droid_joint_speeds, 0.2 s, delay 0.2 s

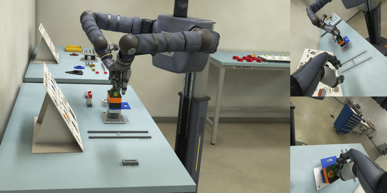R joints 98 36 -109 112 117 -45 -46, 396 -27 1008, 0 -1 -100, -29 96 -1, 8, tips 13 38 123, 24 60 125, 6 61 125, -10 40 64, -21 40 58. L joints 100 42 -105 56 138 -92 -98, 581 290 1088, 0 0 -100, 34 94 0, 26, tips 14 -26 124, 24 -67 125, 6 -67 125, -10 -40 66, -22 -39 60. Torso joints 757. Base. Camera 1465 1550 1490, -60 -76 -27, -79 60 8

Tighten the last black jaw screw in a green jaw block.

[0.38, -0.09, -0.41, 0.36, -1.46, 0.36, 2.35, 1.00, 0.009, 0.002, 0.003, 0.000, 0.000, 0.000, -0.001, -0.008, -0.002, 0.000, 0.000, -0.007, -0.002, 0.000, -0.008, 0.01, 0.00, 0.00, 0.02, 0.00, 0.01, 0.02, 0.73, 0.000, 0.000, 0.000, 0.000, 0.000, 0.000, 0.000, 0.000, 0.000, 0.000, 0.000, 0.000, 0.000, 0.000, 0.000, -0.002, 0.000, 0.000, 0.00]
